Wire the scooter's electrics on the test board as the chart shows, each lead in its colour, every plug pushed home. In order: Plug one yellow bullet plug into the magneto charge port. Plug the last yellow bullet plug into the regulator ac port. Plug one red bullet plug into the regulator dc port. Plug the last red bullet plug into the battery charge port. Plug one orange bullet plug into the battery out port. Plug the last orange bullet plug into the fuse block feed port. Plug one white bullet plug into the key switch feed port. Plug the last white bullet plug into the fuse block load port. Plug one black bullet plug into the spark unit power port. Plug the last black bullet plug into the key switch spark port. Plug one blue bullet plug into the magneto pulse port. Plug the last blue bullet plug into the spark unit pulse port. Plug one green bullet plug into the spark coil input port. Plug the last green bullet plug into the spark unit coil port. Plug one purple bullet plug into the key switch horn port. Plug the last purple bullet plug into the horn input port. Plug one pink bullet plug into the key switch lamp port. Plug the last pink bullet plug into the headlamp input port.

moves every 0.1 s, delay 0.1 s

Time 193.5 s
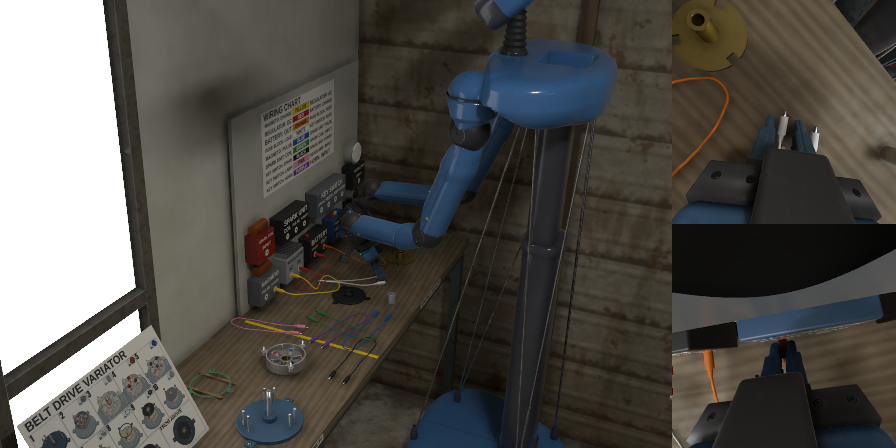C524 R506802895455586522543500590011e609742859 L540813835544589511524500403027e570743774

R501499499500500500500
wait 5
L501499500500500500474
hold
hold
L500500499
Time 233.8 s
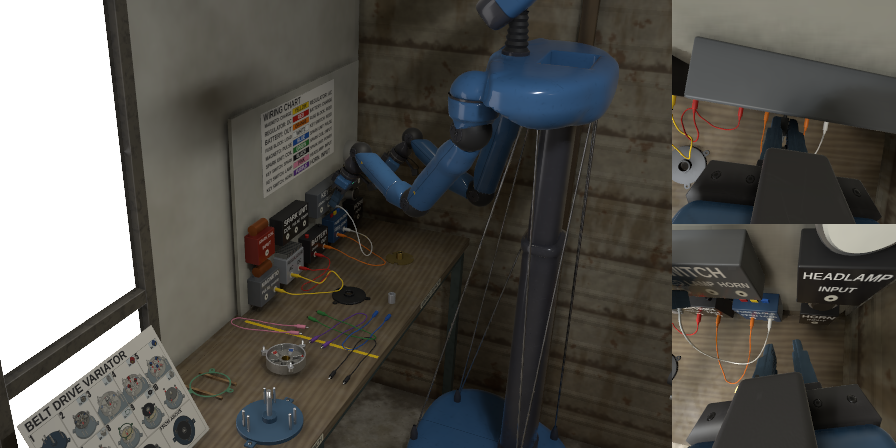C524 R536760915444582511519500598026e624746862 L498765878460590520544500590011e562729801

hold
L494500503
L493500503
hold
hold
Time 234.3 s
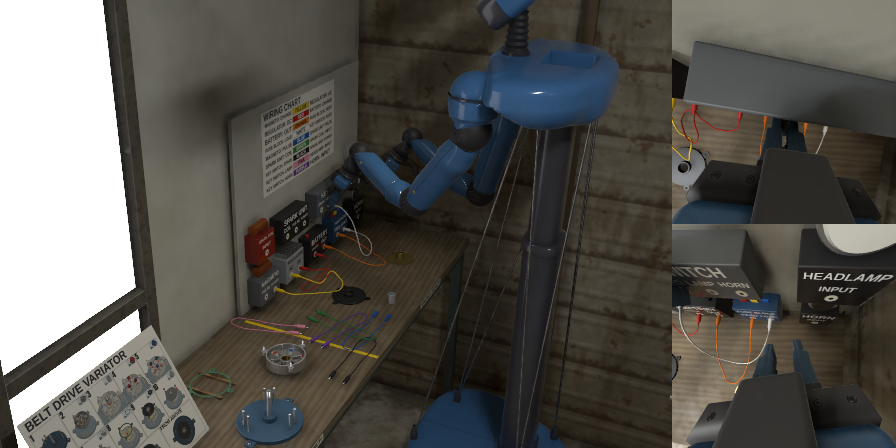C524 R536760915444582511519499598026e624746862 L497765879460590520544500590011e561729801

hold
L495500503
L496500502
L498500501
L499500500
L501500500
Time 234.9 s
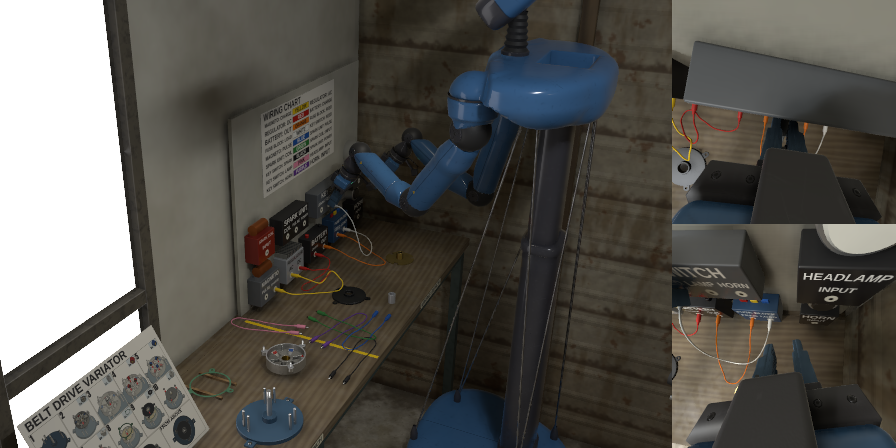C524 R536761915444582511519500598026e624746862 L497765879460589520544500590011e562729801

L502500499
hold
hold
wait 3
L503500499499500499515
hold
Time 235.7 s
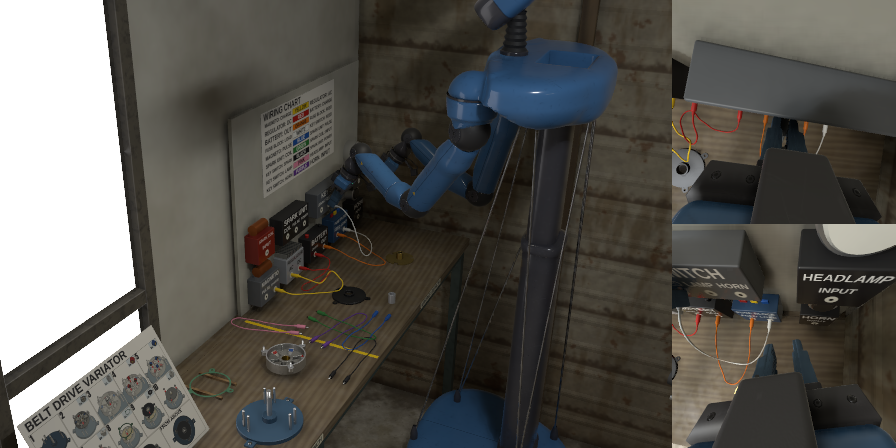C524 R536761915444582511519500598026e624746862 L497765879459589520544500590011e562730800

hold
L503500499500500500500
hold
hold
hold
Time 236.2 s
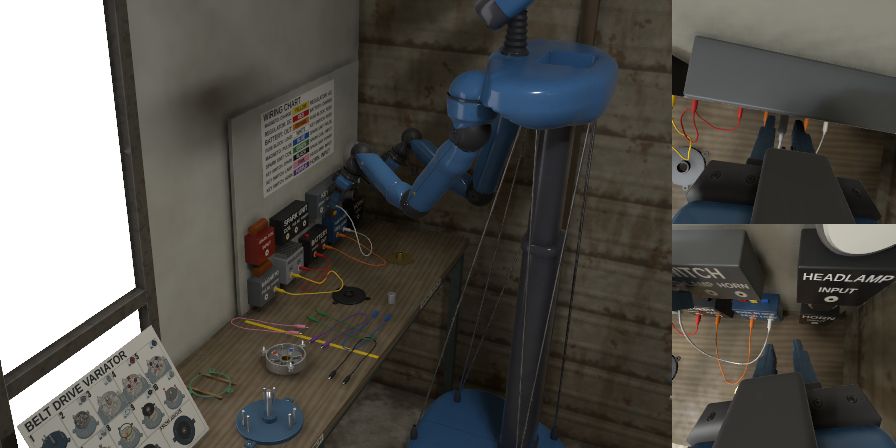C524 R536761915444582511519500598026e624746862 L498765879459589520544500590026e563730800

hold
hold
L503492498
L507483495
L511478488500499500500
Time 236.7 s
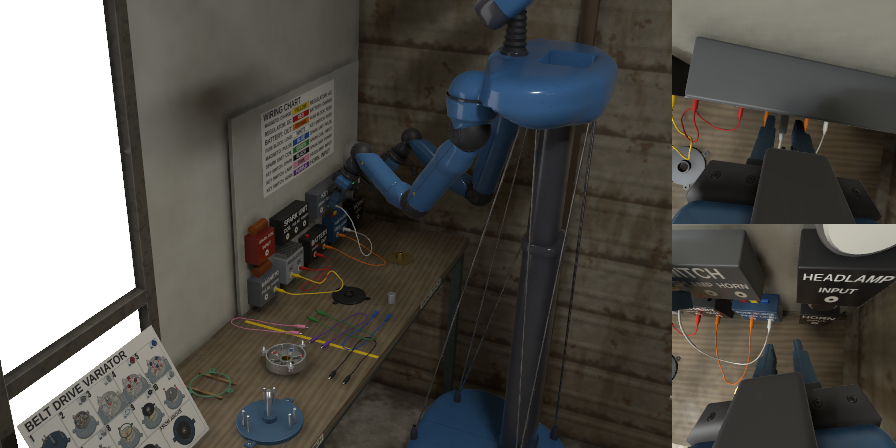C524 R536761915444582511519500598026e624746862 L499762878459589520544500590026e563730800

L513477480500498500500
L509480470500495501500
L504485461500492501500
L500490457500490500500
L498494455500490500500
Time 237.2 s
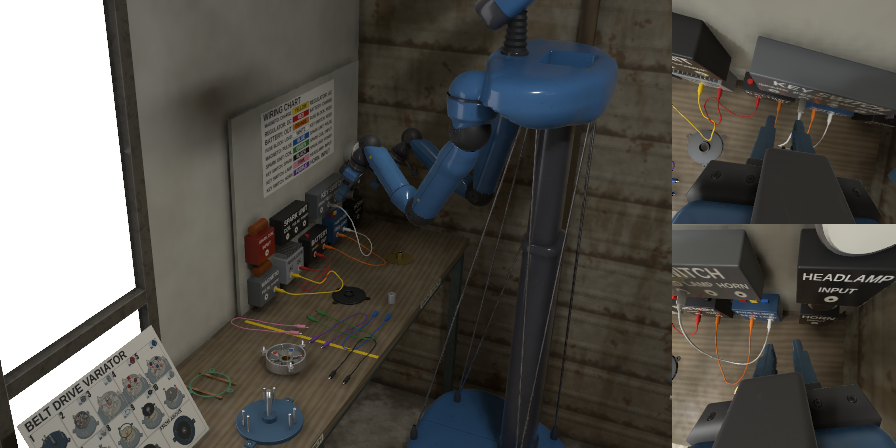C524 R536761915444582511519500598026e624746862 L504752863457589517535499594026e567736791

L498498455500490500500
L499501454500490501500
L499502454499490501500
L499503454499489500500
L498505454500489500500
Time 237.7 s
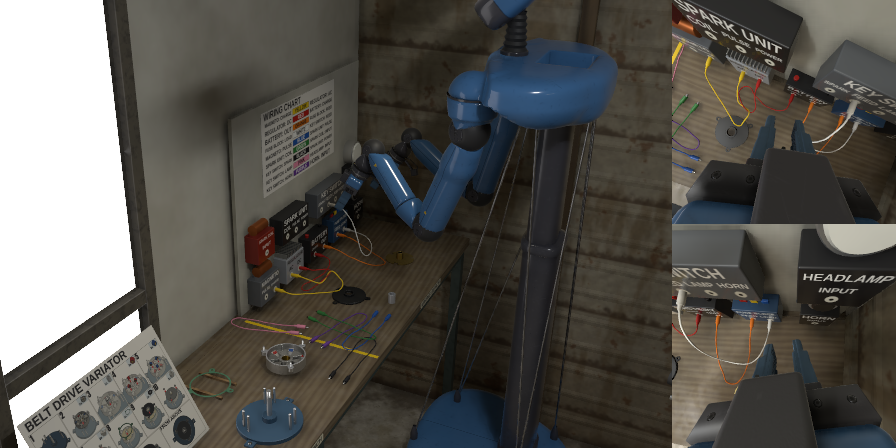C524 R536761915444582511519500598026e624746862 L503752838454588509518499598026e572743778

L498507455500490501500
L498507455499490501500
L498506456499489500500
L498507456499489500500
L497509456500489501500
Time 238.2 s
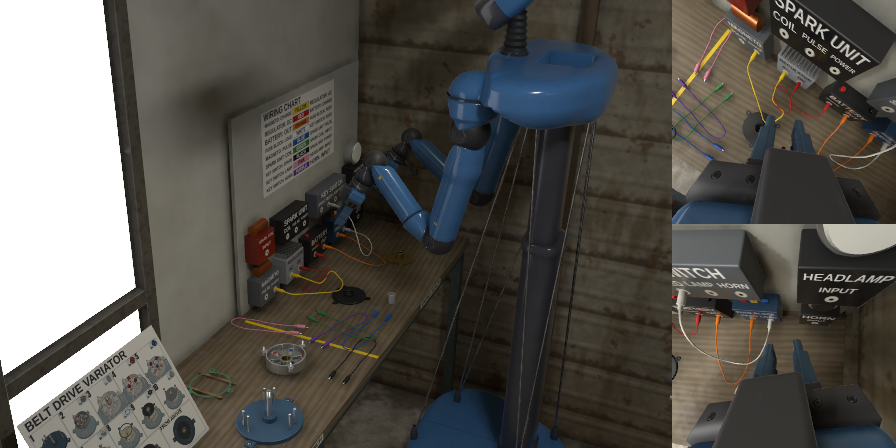C524 R536761915444582511519500598026e624746862 L502755813452588499497499600026e579746765

L497510457500489501500
L497511457499490501500
L497511456499490501500
L496511456500489500500
L496512457500489500500
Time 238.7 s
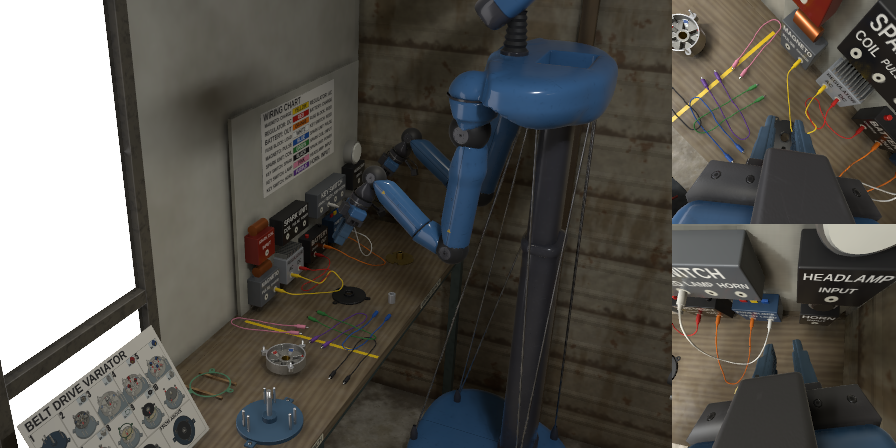C524 R536761915444582511519500598026e624746862 L501761789452587489478499597026e588748755

L497513457499489501500
L497513457499489501500
L498513457499489500500
L498514457499489500500
L498514458499490501500
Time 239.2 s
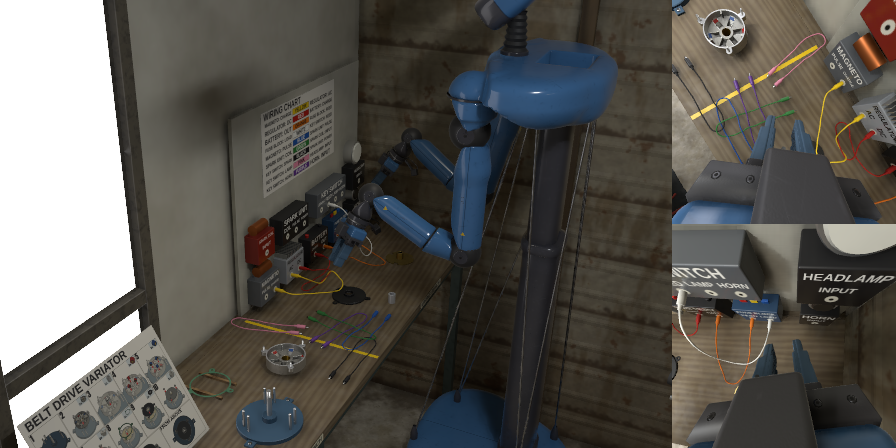C524 R536761915444582511519500598026e624746862 L499768765456587479458500591026e596748752

L498514458499490501500
L498513458500489500500
L499514458500489500500
L499515458499489500500
L499516458499489500500
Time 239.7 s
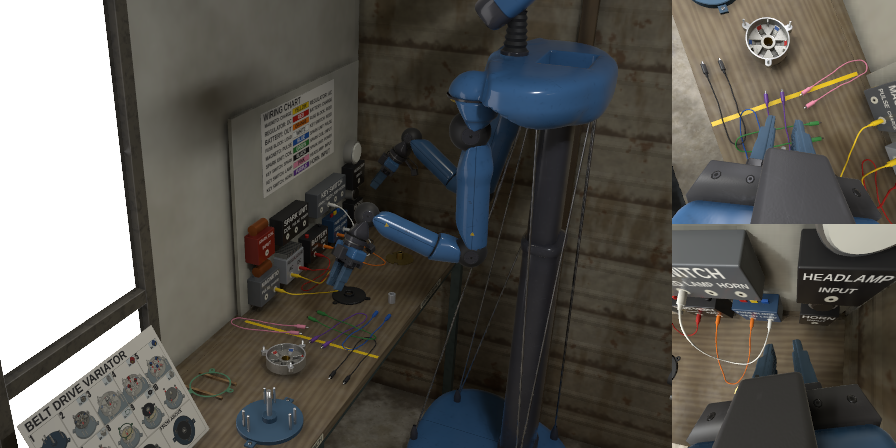C524 R536761915444582511519500598026e624746862 L499777741460587471440499580026e599748753

L499517459499490500500
L499518460499490500500
L499519460500489500500
L499520461500489500500
L499521462499490500500
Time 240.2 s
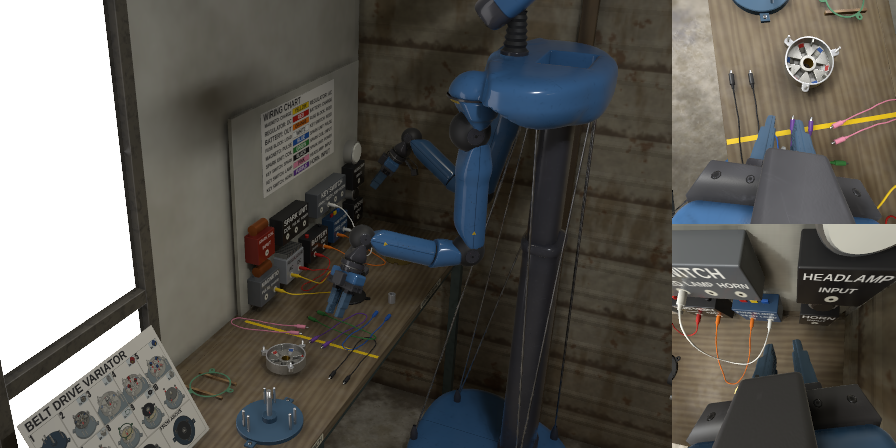C524 R536761915444582511519500598026e624746862 L499787718467587463425500566026e595748754

L499522463499490500500
L499523463500490501500
L499521467500491501500
L499518472499492500500
L499514479499494500500
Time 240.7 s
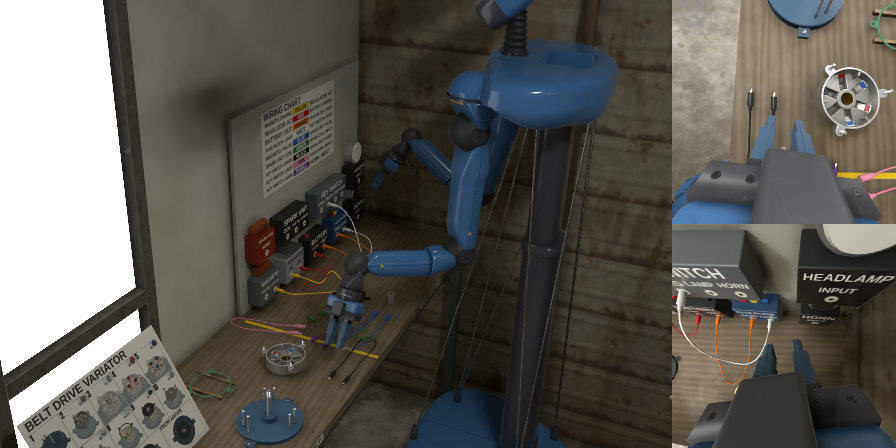C524 R536761915444582511519500598026e624746862 L499799699474587458414499551026e588748752

L499509485500496500500
L500504493
L500501498
hold
hold
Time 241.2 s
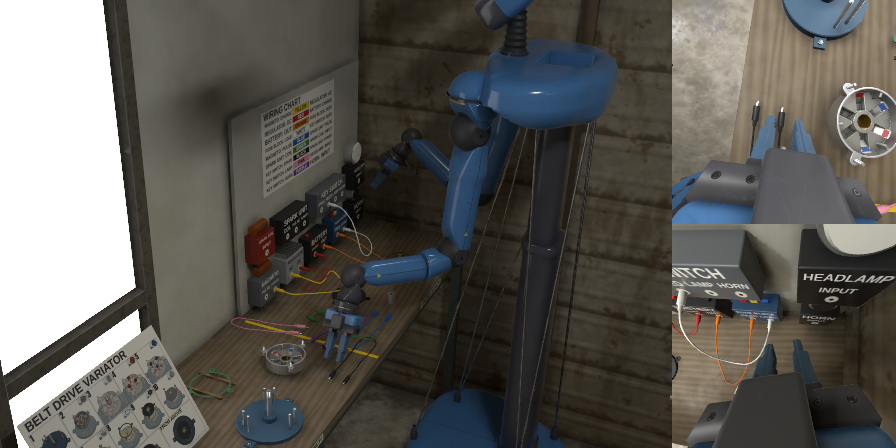C524 R536761915444582511519500598026e624746862 L498803693476587456412500547026e585748751

L499504499500499500500
L499510497500498500500
L499516496499498500500
L500519497500498500500
L499516498
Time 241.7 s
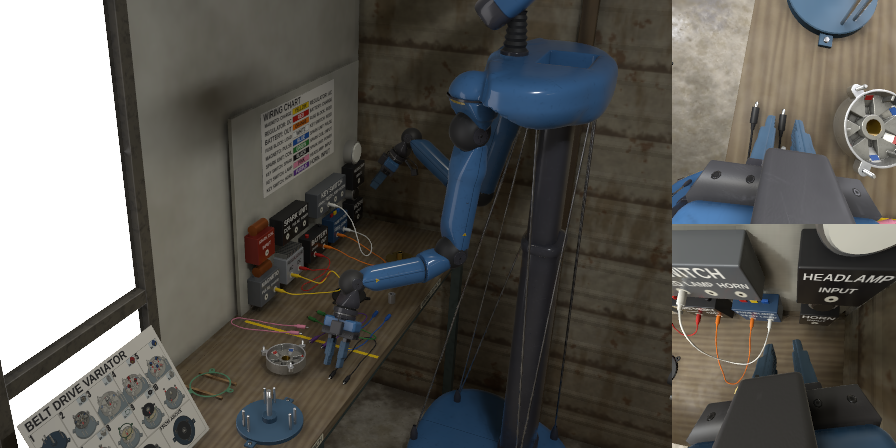C524 R536761915444582511519500598026e624746862 L498809692478587455410500544026e584748750

L499510498
L500505499
hold
hold
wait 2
L500501501
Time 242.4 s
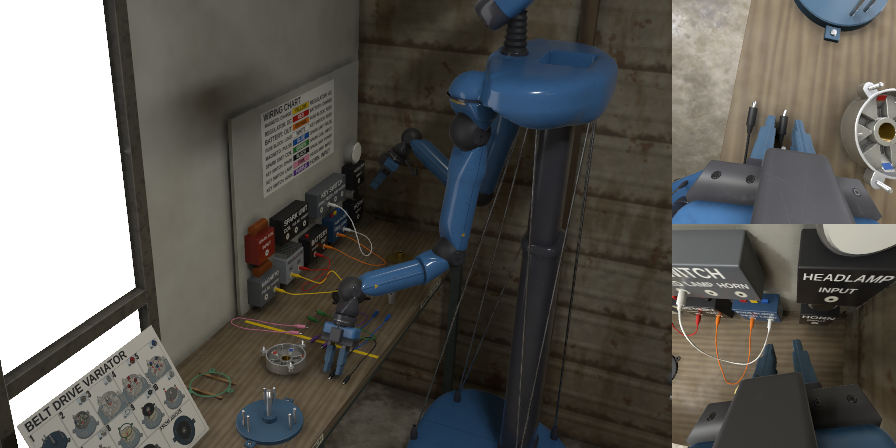C524 R536761915444582511519500598026e624746862 L498812692478587456410500544026e583747750

hold
L500501500
L500501499
L501501499
L501501500
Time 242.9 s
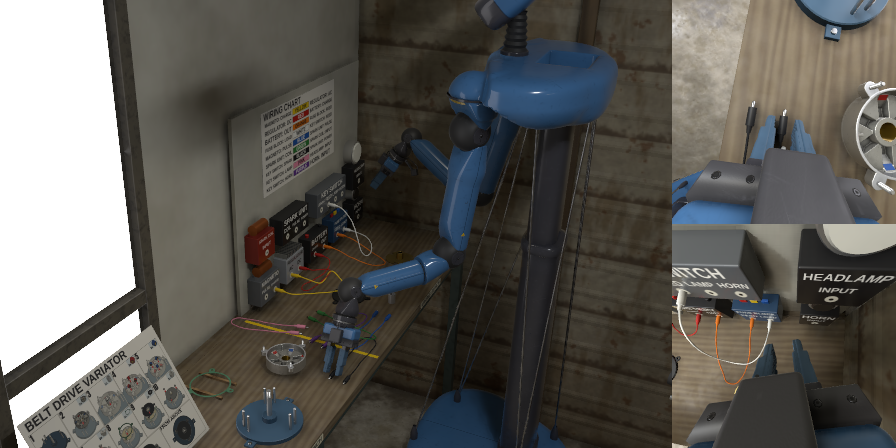C524 R536761915444582511519500598026e624746862 L498813691478587456410500544026e583747750

L500501501
L500502501
L500500500
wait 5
L500500500500500500474
hold
hold
hold
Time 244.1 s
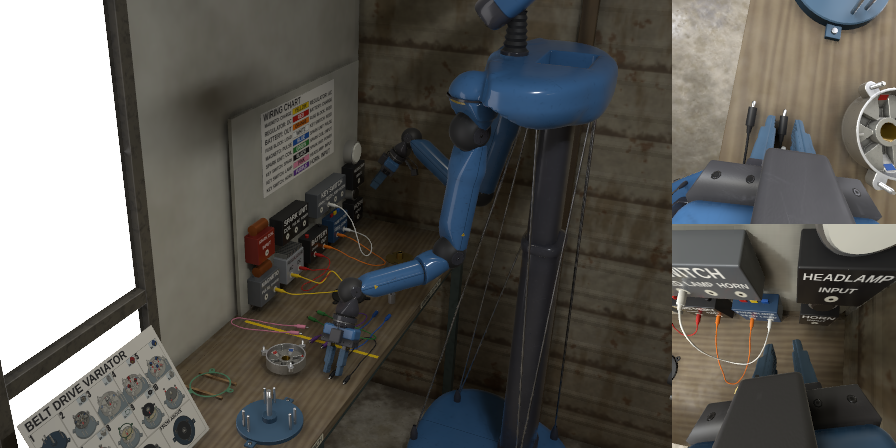C524 R536761915444582511519500598026e624746862 L498813692478587456410500544026e583747750

hold
hold
hold
hold
hold
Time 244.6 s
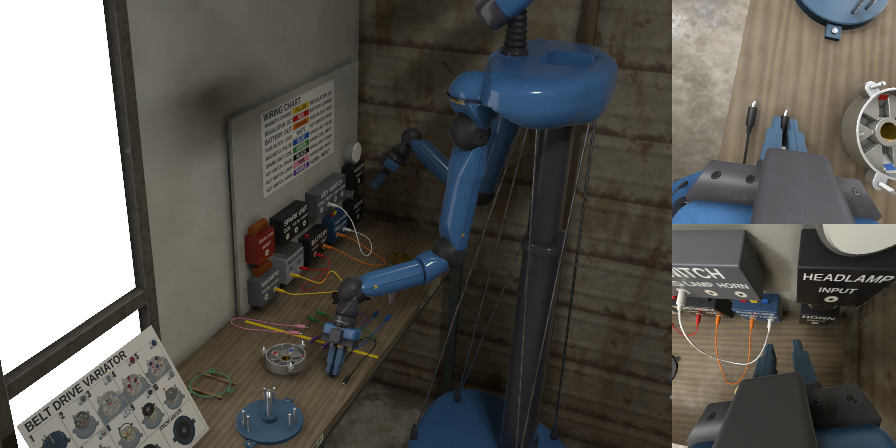C524 R536761915444582511519500598026e624746862 L498813692478587456410500544011e583747750

hold
L499494496
L497488492
L494482489500499500500
L493477486
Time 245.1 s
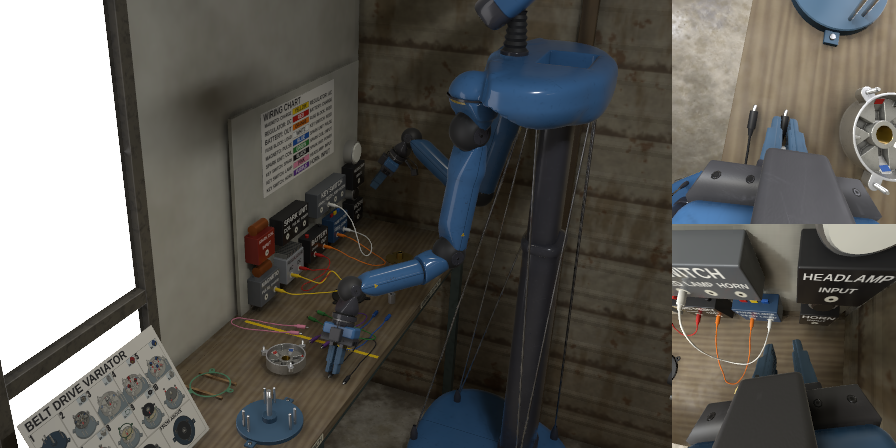C524 R536761915444582511519500598026e624746862 L497809689478587456410500544011e581747749

L492473484499500500500
L491472484499501500500
L491471485499501500500
L491470485499502500500
L491469487498503501500
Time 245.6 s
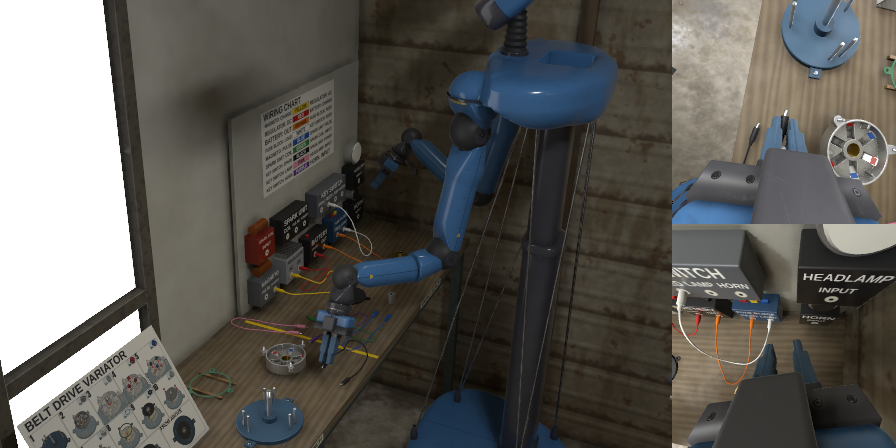C524 R536761915444582511519500598026e624746862 L492794681477586455411500545011e575746745

L491469488498504501500
L493468490498504501500
L494466493498503501500
L495466497498504502500
L495465500497504502500
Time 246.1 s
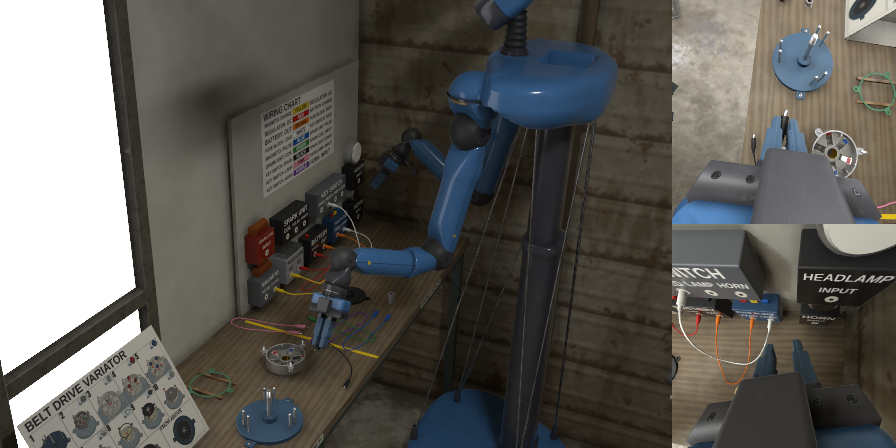C524 R536761915444582511519500598026e624746862 L488776676472584453414500551011e572745742

L496465500497504502500
L496465501497504502500
L496466501497504502500
L495466502496505502500
L494466502496505503500
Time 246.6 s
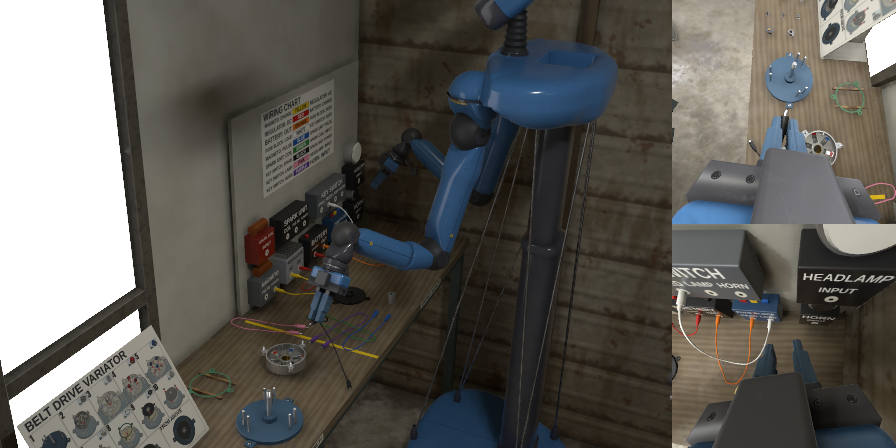C524 R536761915444582511519500598026e624746862 L486757676465580451419500558011e569744741

L494466501496505503500
L494466501496505503500
L494466501496505504500
L495469502496505504500
L497473501496504503500
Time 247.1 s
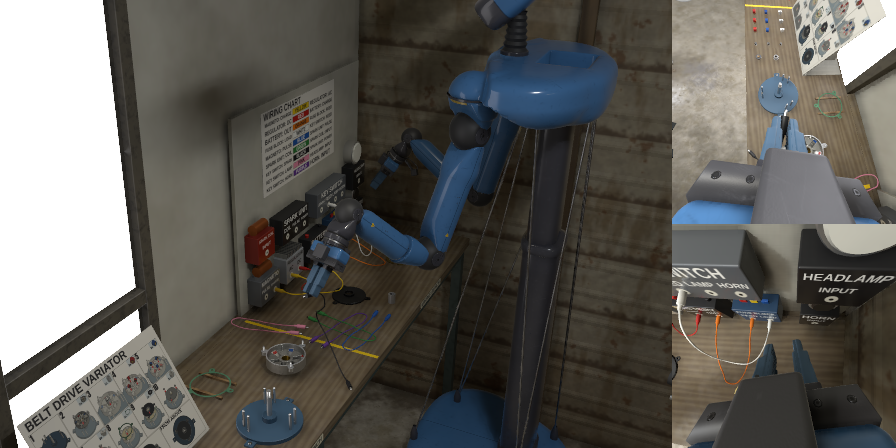C524 R536761915444582511519500598026e624746862 L483738677455573449425500566011e565743739

L497479501497503503500
L498486501498502502500
L499493500
hold
L500500500
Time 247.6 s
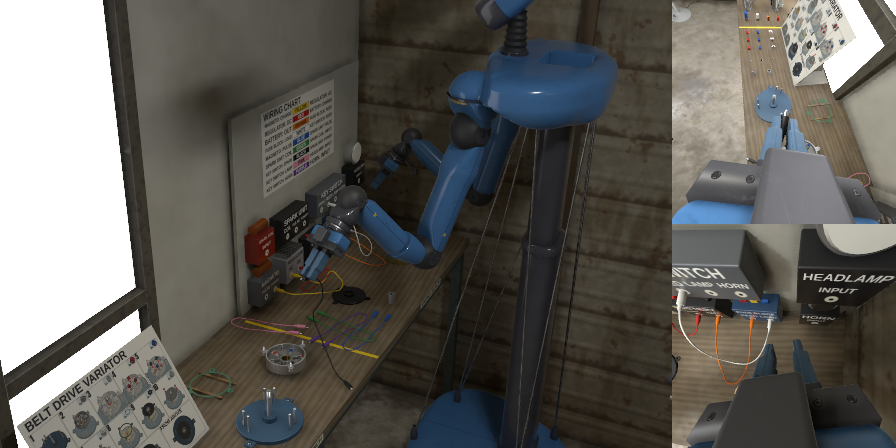C524 R536761915444582511519500598026e624746862 L481730678451570448428500569011e563742738

hold
hold
hold
hold
hold
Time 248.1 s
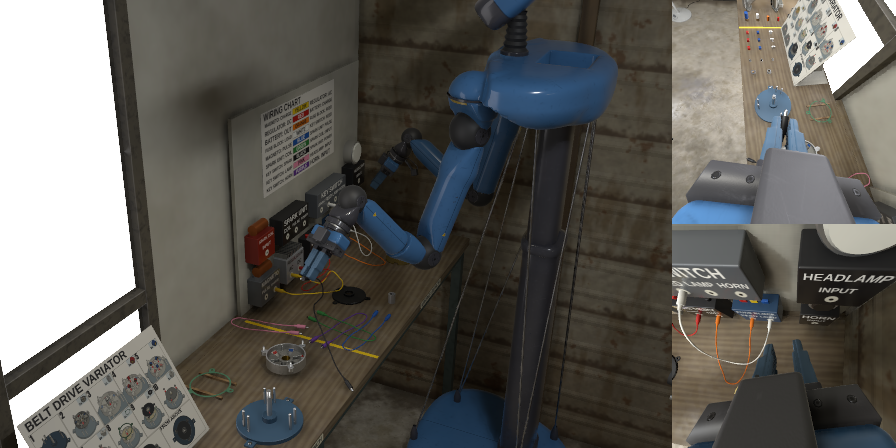C524 R536761915444582511519500598026e624746862 L481730678451570448428500569011e563742738

hold
hold
hold
hold
hold
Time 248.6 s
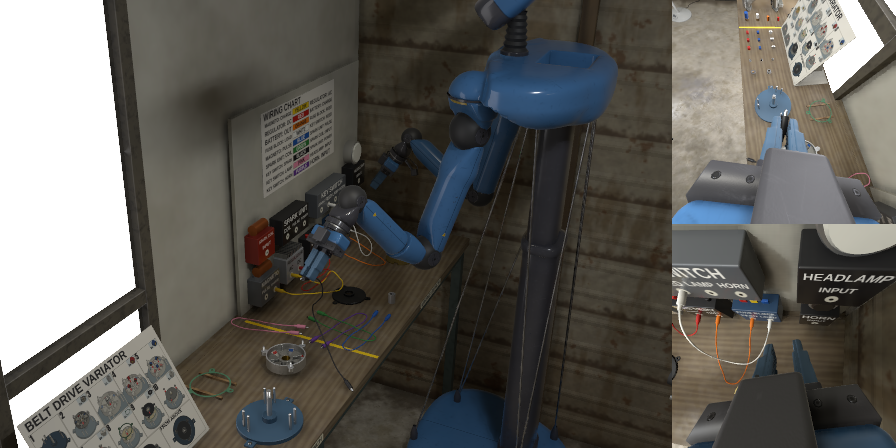C524 R536761915444582511519500598026e624746862 L481730678451570448428500569011e563742738

hold
hold
R500499498498502500514 L499492500499502502500
R501498495496503501500 L498483501497504504500
R501497493494505502500 L496474502495505505500
R502497491492507502500 L495467502494506506500
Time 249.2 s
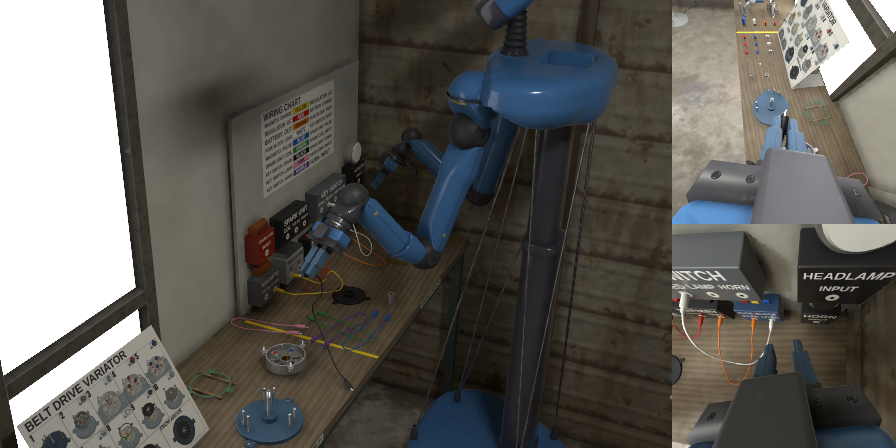C524 R536760914444582509522504597038e625746862 L481725678446566448430500572011e562742737

R502497490491508502500 L492463504494507508500
R501497490490508502500 L491462505494508508500
R501497490490508502500 L489461505494508508500
R501497490491508502500 L488461506494508509500
R500496489491509503500 L487462507494509508500
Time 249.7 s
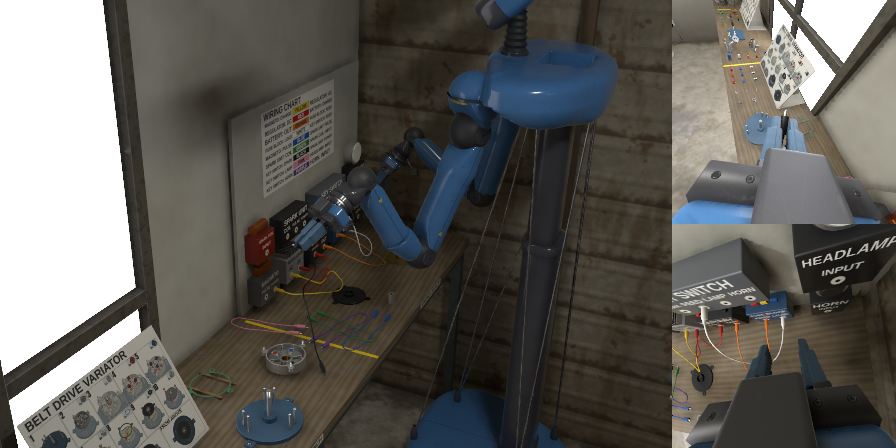C524 R537759908442581504536522591040e626746861 L476705680430551450441500581011e557739734

R500496489491509503500 L486462508495509508500
R501496490491509503500 L485462511496509508500
R501497491491509503500 L485465515496509507500
R500497491492509503500 L484468519497509507500
R500497491492509503500 L483470523497508507500
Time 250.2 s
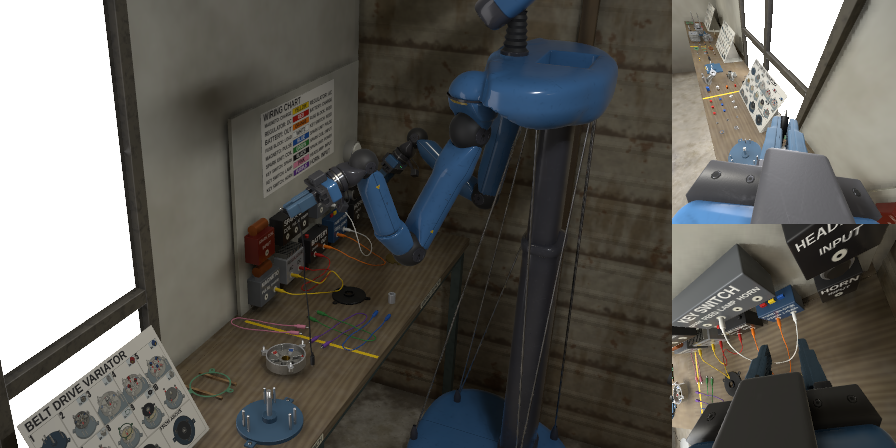C524 R537757903438578501550539578040e629747858 L467684687416536459456500590011e548734729

R501497491491509502500 L484472525498508506500
R500497491490509502500 L485473527498508505500
R500497491490508502500 L485475529498508505500
R500497491490507502500 L485476530499507505500
R500497490489507502500 L487478531499508504500
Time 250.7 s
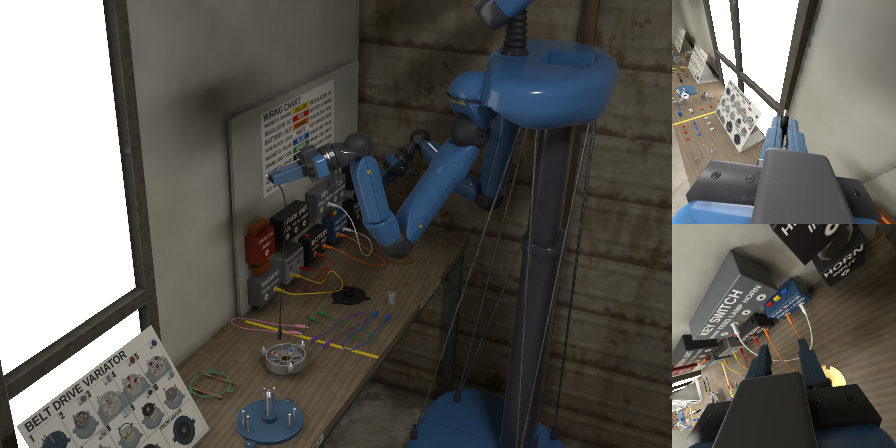C524 R537755898435576498560553560040e632747856 L458670701408525471470500595011e539728731

R500497490489507502500 L488479533499509503500
R500497490489507502500 L491481534499509502500
R499497490489508501500 L493483536500509502500
R499498491490508500500 L495485537500509502500
R499499491490508499500 L497487538500508501500
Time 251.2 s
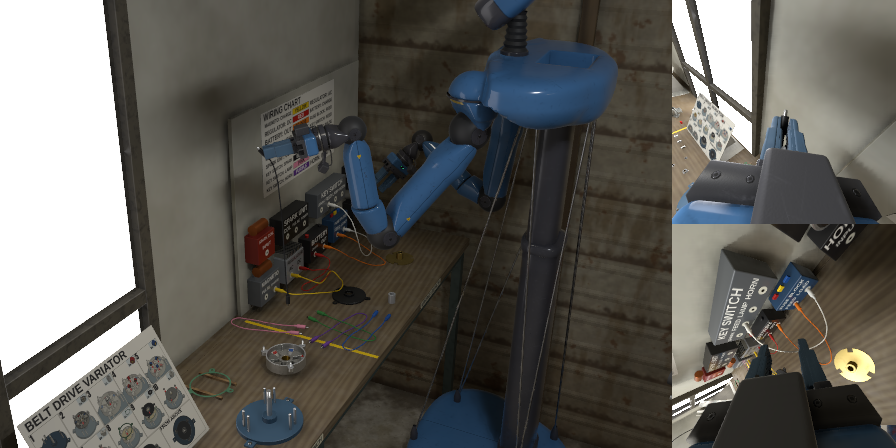C524 R537754892432573492566565538040e633748854 L453659720403520486486499599011e532724736

R499499491490508499500 L498487539500508501500
R499499491490508498500 L499488539500508500500
R499498491490508498500 L500490539500508500500
R499498492490508499500 L501490539500508501500
R499499492489507500500 L503491539500508501500
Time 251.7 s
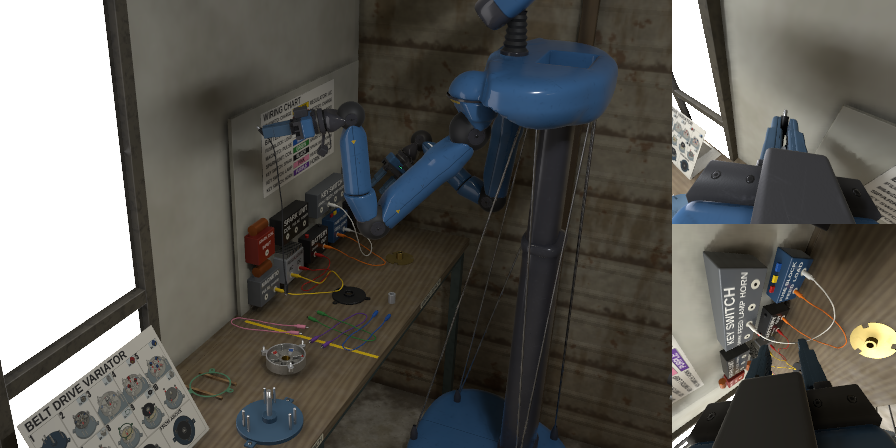C524 R536753887433573489572568515040e634748854 L452653742402519501501500600011e526720745

R499499492489507501500 L504491539500507501500
R498498492489507501500 L505492539500507500500
R497498492489507501500 L506493539500507500500
R497498492490507502500 L508494538500506500500
R497498491490507503500 L509494538500506500500
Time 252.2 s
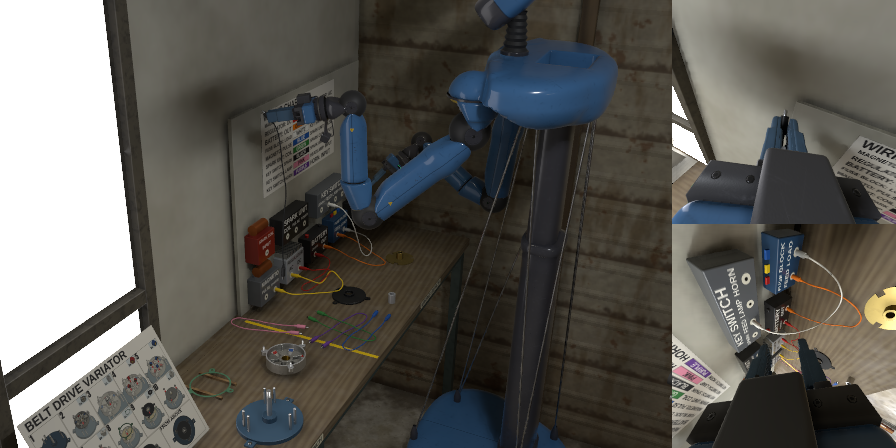C524 R535752883430569483571569490040e635748853 L454649764403518514514500599011e523717757

R496498491489507502500 L511494538500506501500
R496499491489507501500 L513495538500505501500
R496500492489507501500 L514496537500505500500
R496500493489507500500 L515495536500505500500
R496500493489506499500 L517495536500505500500
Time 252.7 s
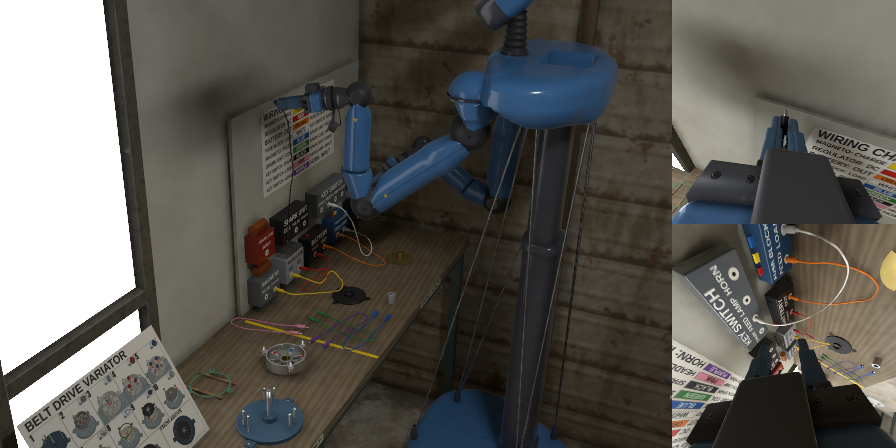C524 R533752878426564479567566466040e638748851 L460646785404517524524500597011e523715771

R496500492489506499500 L518496535500504499500
R496500492488506499500 L518497535500504499500
R497500493488506498500 L518497535500504500500
R497500493489506498500 L518496535500504500500
R496500493489506499500 L518496534500504499500
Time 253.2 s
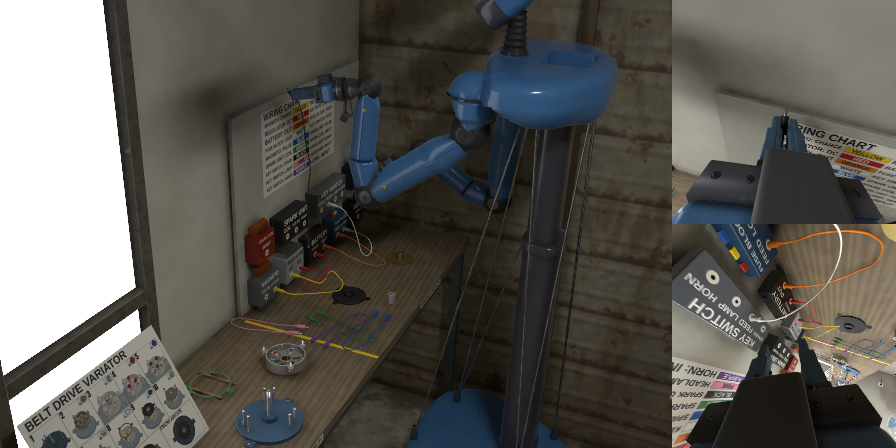C524 R530752874425561474563554445040e637748851 L470644805407518531531500595011e528713787

R496500493489506499500 L518497534500504499500
R495500492489506499500 L519497535500504499500
R495501492488506499500 L518498535499503499500
R496501493488506498500 L518498535499503499500
R496501493489506498500 L518497535500503499500
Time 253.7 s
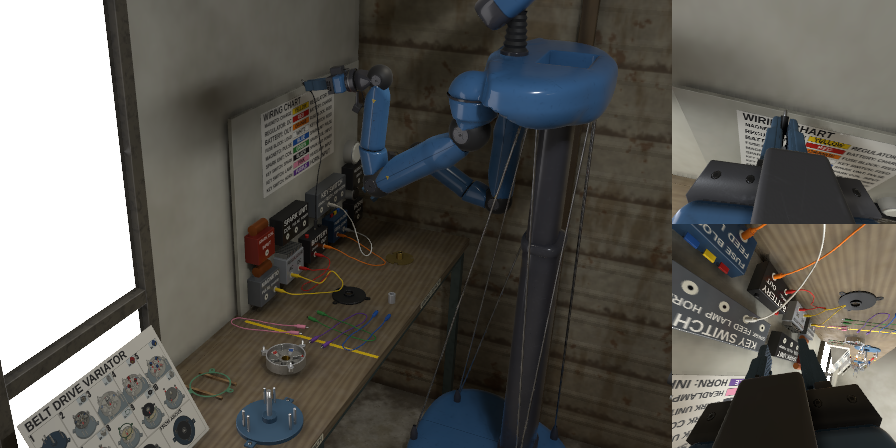C524 R528753870423557470557538427040e638748851 L480643824409520537538500593011e536711802

R495500493489506498500 L518497535500503499500
R494500493488505498500 L518498534499503498500
R494501493488505498500 L519499534
R495501493488505498500 L519499534499502499500
R495501494489505498500 L519499534499502499500
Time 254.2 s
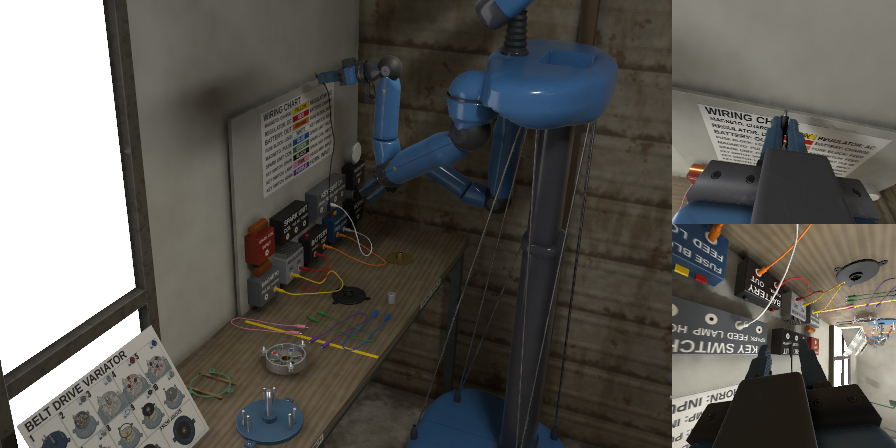C524 R525753866423553466550518415040e637748851 L490642843412523541542500591011e547708815

R495500494490504498500 L518499530500502498500
R496500495491504498500 L516499526
R497500496493503499500 L511499519499501499500
R498501497495502499500 L508500513
L504500506
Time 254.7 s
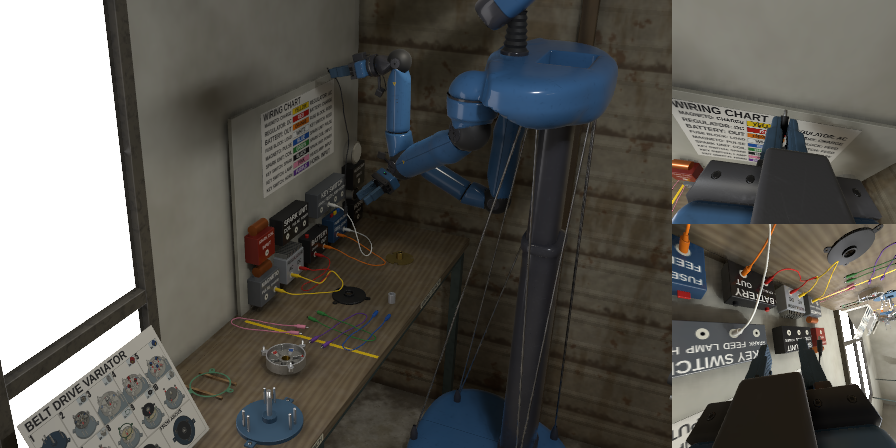C524 R522754863422550463544502410040e637748851 L498642858413526543544500590011e555705822

hold
hold
hold
hold
hold
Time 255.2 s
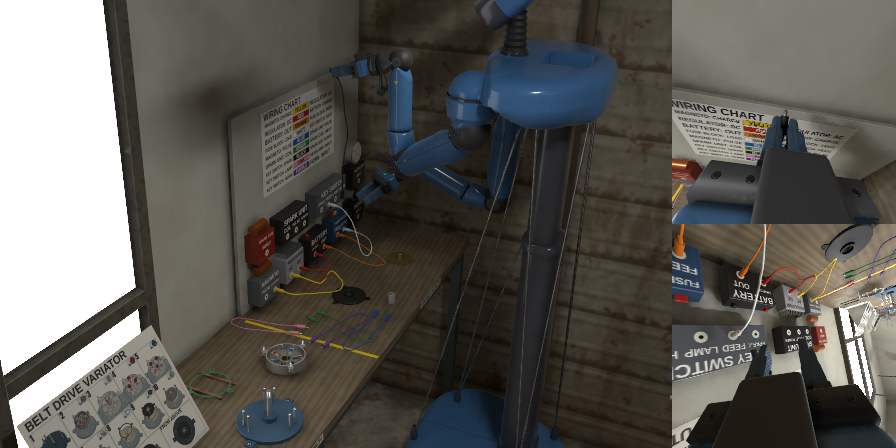C524 R522754863422550463543500410040e637748851 L498642859413526543544500590011e555705822

hold
hold
hold
hold
hold
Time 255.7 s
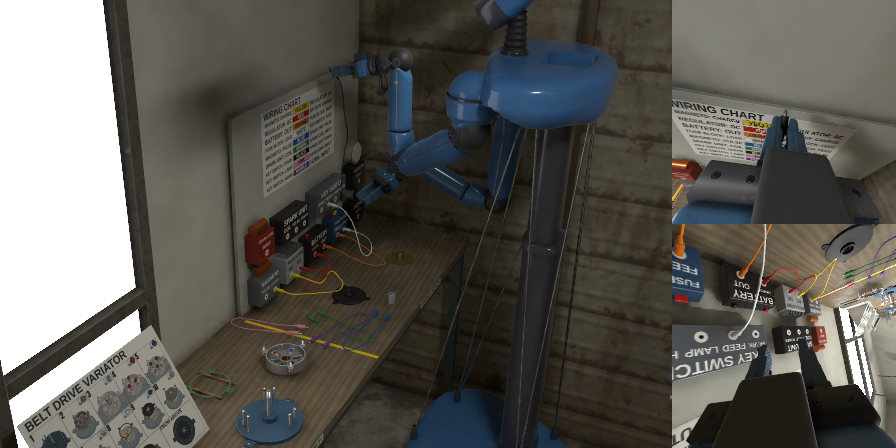C524 R522754863422550463543500410040e637748851 L498642859413526543544500590011e555705822

hold
hold
hold
hold
hold
